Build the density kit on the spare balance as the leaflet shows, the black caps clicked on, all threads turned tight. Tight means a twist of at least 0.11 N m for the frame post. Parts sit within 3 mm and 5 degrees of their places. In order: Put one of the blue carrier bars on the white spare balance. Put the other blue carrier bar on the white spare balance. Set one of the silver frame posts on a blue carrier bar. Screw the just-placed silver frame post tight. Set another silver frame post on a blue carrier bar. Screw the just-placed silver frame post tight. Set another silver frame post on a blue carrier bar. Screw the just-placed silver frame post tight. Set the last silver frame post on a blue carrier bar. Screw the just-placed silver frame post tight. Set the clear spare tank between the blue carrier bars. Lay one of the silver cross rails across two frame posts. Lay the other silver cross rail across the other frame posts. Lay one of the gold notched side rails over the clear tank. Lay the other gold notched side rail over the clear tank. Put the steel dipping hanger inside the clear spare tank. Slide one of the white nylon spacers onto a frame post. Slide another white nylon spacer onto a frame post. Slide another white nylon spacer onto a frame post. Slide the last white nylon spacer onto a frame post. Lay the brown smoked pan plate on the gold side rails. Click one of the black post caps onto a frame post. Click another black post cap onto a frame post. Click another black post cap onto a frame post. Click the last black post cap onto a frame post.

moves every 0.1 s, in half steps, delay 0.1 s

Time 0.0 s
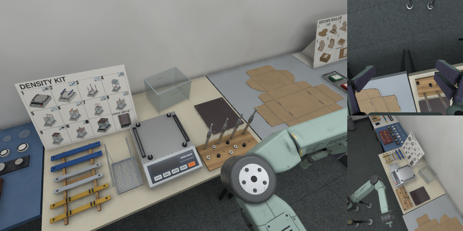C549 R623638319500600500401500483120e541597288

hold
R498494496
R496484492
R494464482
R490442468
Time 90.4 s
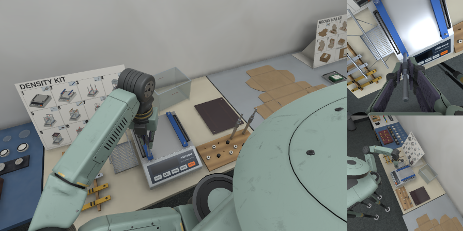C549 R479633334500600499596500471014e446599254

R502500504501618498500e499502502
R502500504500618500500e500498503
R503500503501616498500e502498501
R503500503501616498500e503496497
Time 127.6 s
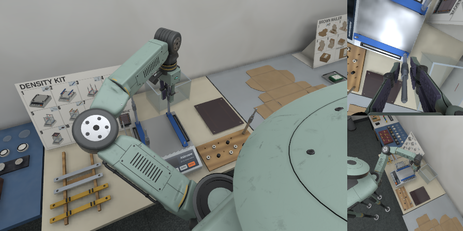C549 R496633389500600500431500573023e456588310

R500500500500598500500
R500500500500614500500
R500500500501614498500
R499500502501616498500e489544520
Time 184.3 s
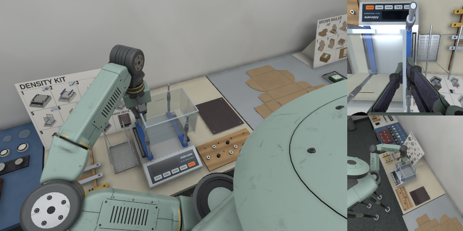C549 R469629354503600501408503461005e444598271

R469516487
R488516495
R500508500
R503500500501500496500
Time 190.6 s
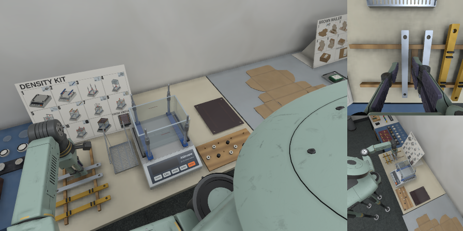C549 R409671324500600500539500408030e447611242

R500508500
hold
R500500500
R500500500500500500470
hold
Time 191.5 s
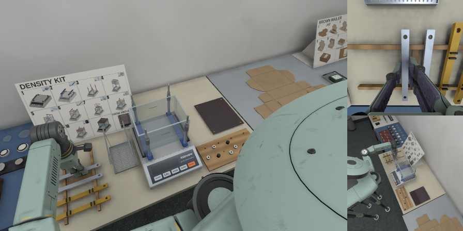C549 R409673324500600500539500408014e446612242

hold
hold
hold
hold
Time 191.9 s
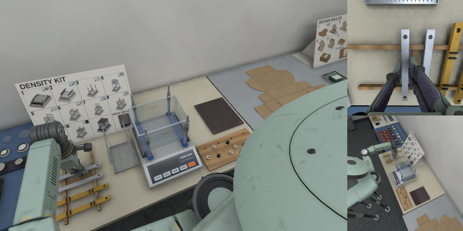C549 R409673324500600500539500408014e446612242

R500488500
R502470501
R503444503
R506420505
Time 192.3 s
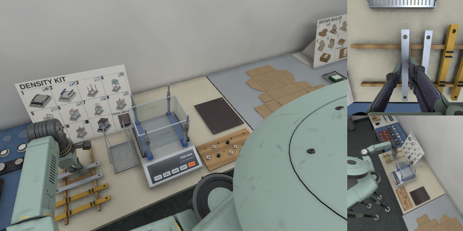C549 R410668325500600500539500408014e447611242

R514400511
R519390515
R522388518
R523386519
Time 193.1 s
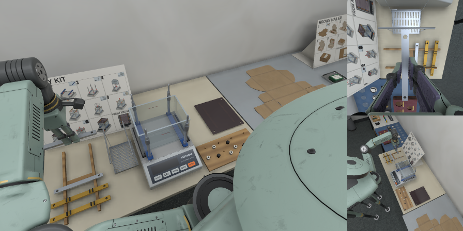C549 R419621332500600500540500408014e451589251

R568434556e506468549
R582454567e509466552
R588476572e509472552
R590492574e505482553
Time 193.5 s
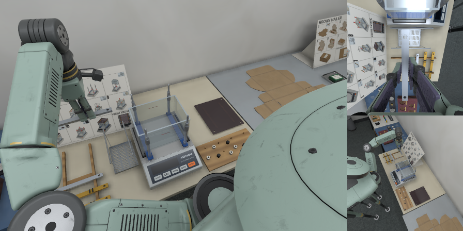C549 R437607347499600500539500408014e453581265

R590500574e492504563
R591500575e493504569
R591502575e504494571
R591500575e502504579
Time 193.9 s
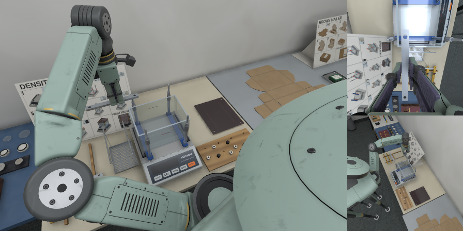C549 R455607362500600500539500408014e452580276

R594498575e507506586
R588500572
R576504562e518498569
R563508549e508516563
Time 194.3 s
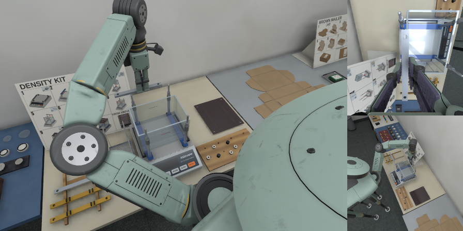C549 R477607379500600500539500408014e456580298

R537514530e498522540
R515518513
R503512503
hold
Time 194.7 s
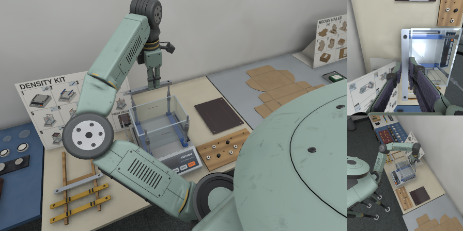C549 R482610383500600500539500408014e456583304

hold
R500500500
R500504500
R500508500
R500510500
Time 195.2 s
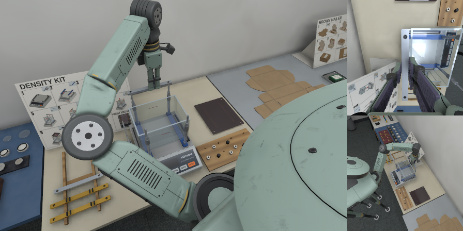C549 R482611383500600500539500408014e456583303

R500510500
R500510500
R500510500
R500510500
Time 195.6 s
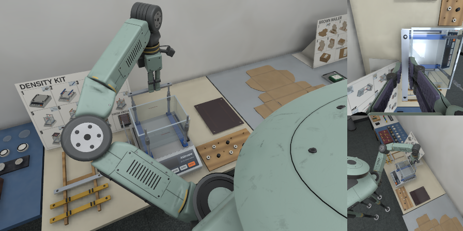C549 R482614383500600500540500408014e455584303

R500510500
R500510500
R500510500
R500510500
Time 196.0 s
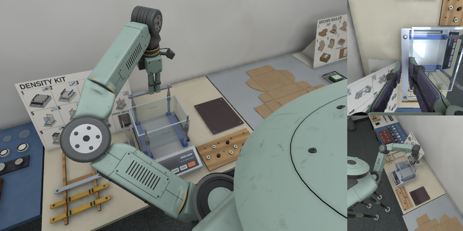C549 R482616383500600500539500408014e454585303

R500510500
R500510500
R500510500
R500510500
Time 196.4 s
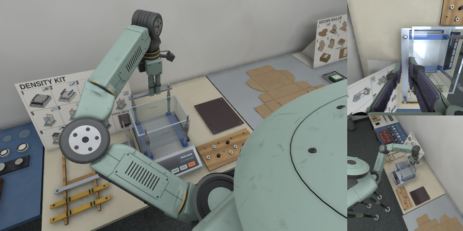C549 R482618383500600500539500408014e453586303

R500510500
R500510500
R500510500
R500508500
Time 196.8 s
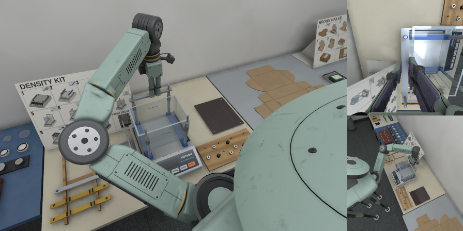C549 R482621383500600500539500408014e453587302

R500506500
R500506500
R500506500
hold
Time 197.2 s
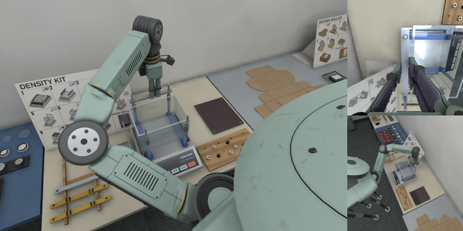C549 R482622383500600500539500408014e452588302

hold
R500500500
hold
hold
hold
R500500500500500500516
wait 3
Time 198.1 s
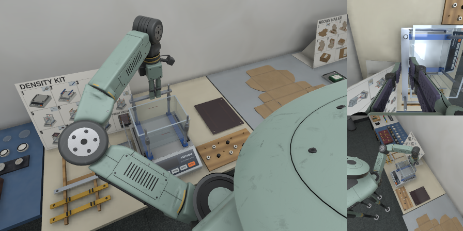C549 R482622383500600500539500408025e452588302

hold
hold
R500496500
R500486500
R501472498
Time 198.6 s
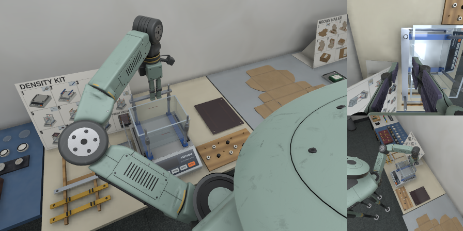C549 R482621383500600500539500408030e453587302

R500452500
R500444500
R500454500
R500472500
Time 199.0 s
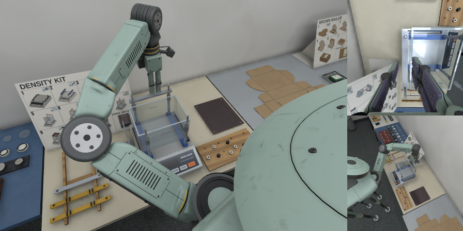C549 R482612383500600500540500408030e455584303

R500488500
hold
hold
hold
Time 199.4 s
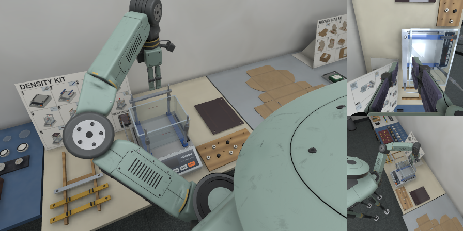C549 R482608383500600500539500408030e456582304

B496496500
B487488501
B476479502
B467472503
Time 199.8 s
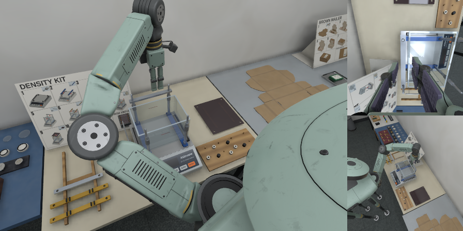C549 R488609382500600500540500408030e463582302

B462467504
B461465504
B464467504
B469473503
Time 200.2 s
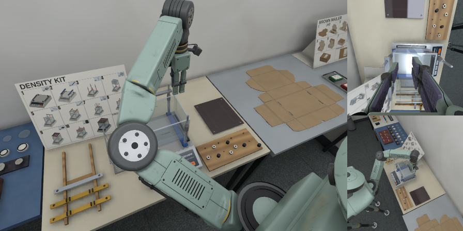C549 R506608377500600500541500409030e479582298

B477480502
B487488501
hold
hold
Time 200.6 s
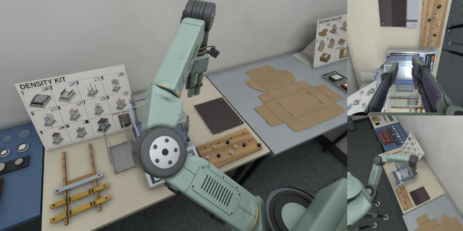C549 R517608374500600500541500409030e493582295

hold
hold
hold
hold
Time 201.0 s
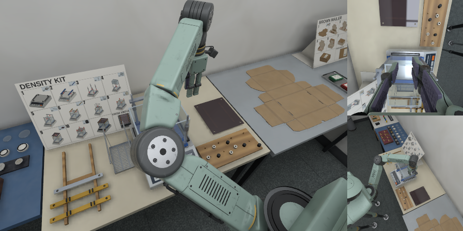C549 R516609375500600500541500409030e492582295

hold
R489500494
R477500487
R456500474
R436500461
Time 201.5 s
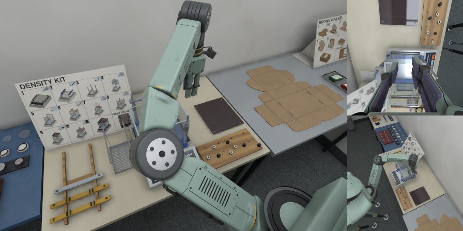C549 R513609373500600500541500409030e490583291

R418500451
R408500445
R402500443
R403504441
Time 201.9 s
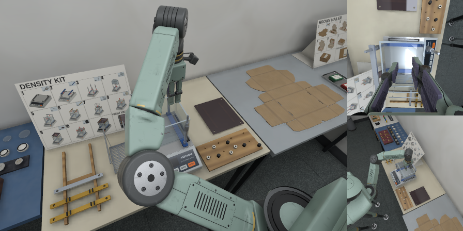C549 R494608362500600501541500409030e485587279

R403510441
R406518444500502500500
R404528444e494510444
R409536446e500500446
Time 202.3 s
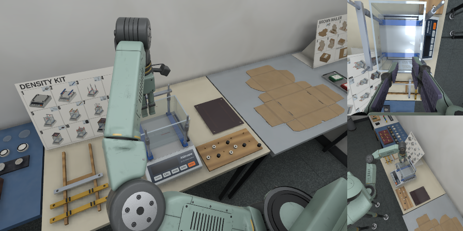C549 R476611350501600501541500409030e483591270

R414544447e497514453
R417554450
R419562454
R422564454e495522465
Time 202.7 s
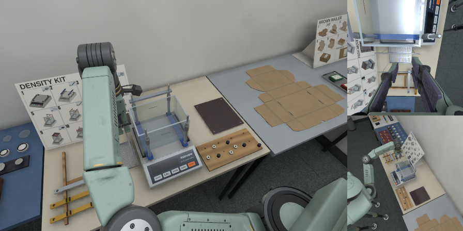C549 R456621339501600500540500408030e482595259

R422564454e501508467
R420564452
R420566452
R420566452
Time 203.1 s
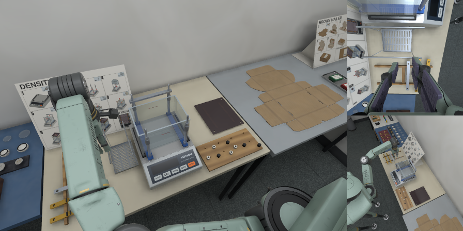C549 R436637327501600500540500408030e480602252

R423564455500502503500
R423566455
R435562462
R450560472
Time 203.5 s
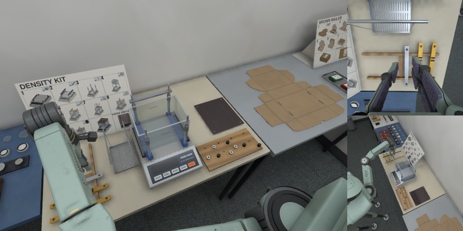C549 R421649318500600501539500408030e479608251

R471546484
R488530495
R497514500
hold
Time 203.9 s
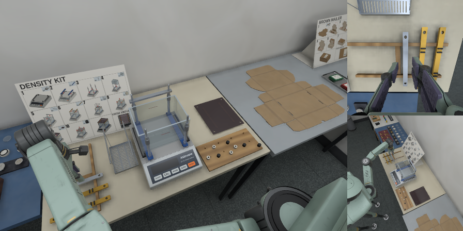C549 R414660314500600500539500408030e477614251

hold
R500506500
R501516498
R501532498
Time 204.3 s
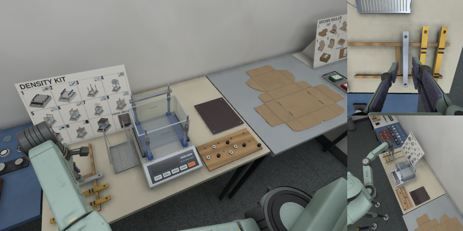C549 R414662314500600500540500408030e477614250

R501542498498500499500
R500540500
R500532500
R500524500
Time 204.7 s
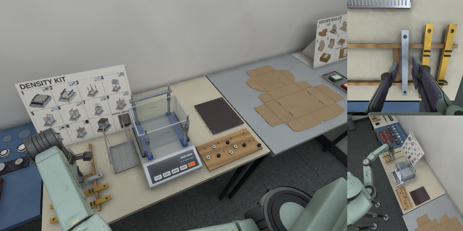C549 R414670313500600500539500408030e477618249

R500516500
R500508500
hold
R501500498500500500470
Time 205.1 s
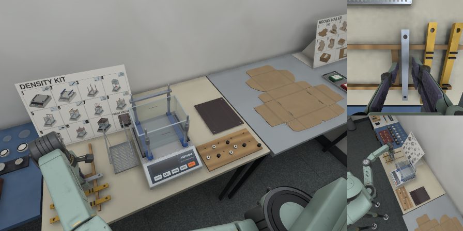C549 R414673313500600500539500408030e477619249

hold
R500500500
hold
hold
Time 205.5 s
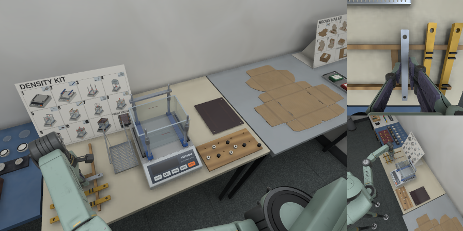C549 R414673313500600500539500408015e477619249

hold
hold
hold
hold
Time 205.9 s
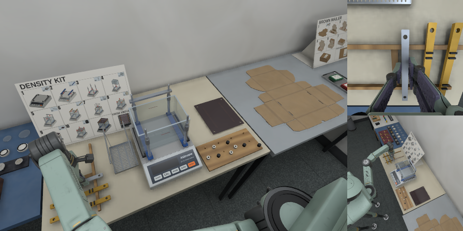C549 R414673313500600500539500408014e477619249

hold
R500488500
R500470500
R504444501
R507424504
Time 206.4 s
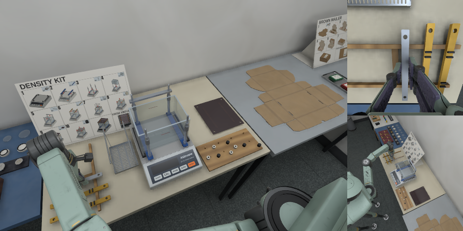C549 R414668313500600500540500408014e477616249

R515404507
R522392508
R526386509
R526388509
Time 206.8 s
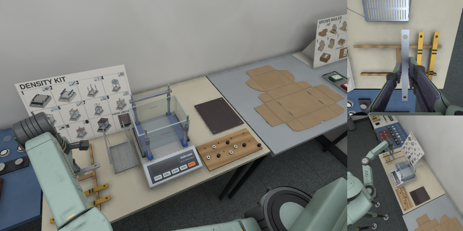C549 R417649314500600500539500408014e479608251

R526390509
R530388511
R544396516
R560410521500500500500
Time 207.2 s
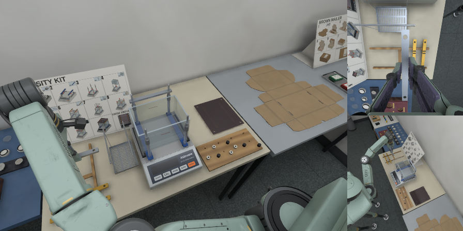C549 R425622317500600500539500408014e483593256

R581428528
R593452532
R603474535
R609488538
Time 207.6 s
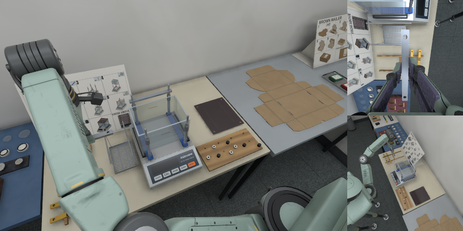C549 R443608323499600500540500408014e487586254

R609498538
R612502540
R610502539
R610500539
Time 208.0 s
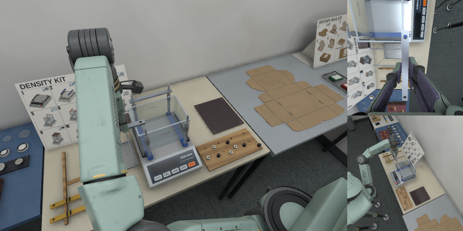C549 R467607332499600500539500408014e489583253

R610500539
R607502536
R591506534e497500526
R574510527e490510528
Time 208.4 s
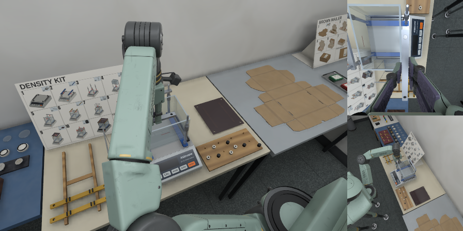C549 R491607340499600500539500408014e490580257

R546516517e490510518
R519518508
R506512502
hold
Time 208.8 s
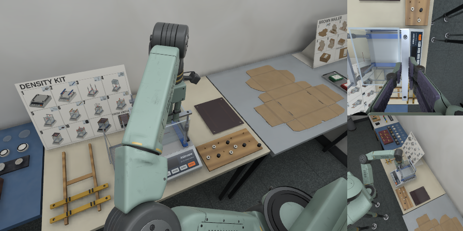C549 R499610343500600500539500408014e489581259

hold
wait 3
R497500500
hold
hold
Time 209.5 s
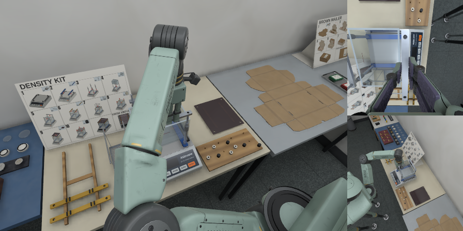C549 R499610343500600500539500408014e489582259

hold
R503502500
R503506500
R503508500
R501510498
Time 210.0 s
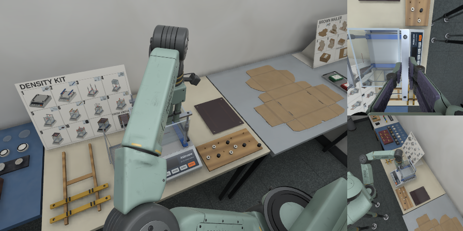C549 R499611343500600500539500408014e488582259

R500510500
R500510500
R500510500
R500510500
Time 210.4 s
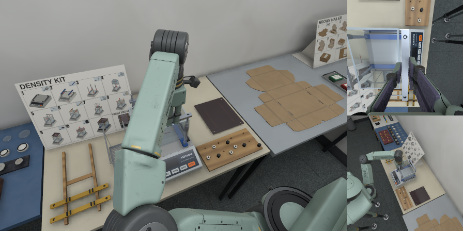C549 R499613343500600500539500408014e488583258

R500510500
R500510500
R500510500
R500510500
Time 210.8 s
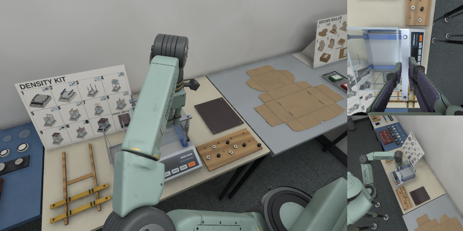C549 R499616343500600500540500408014e487584258

R500510500
R500510500
R500510500
R500512500
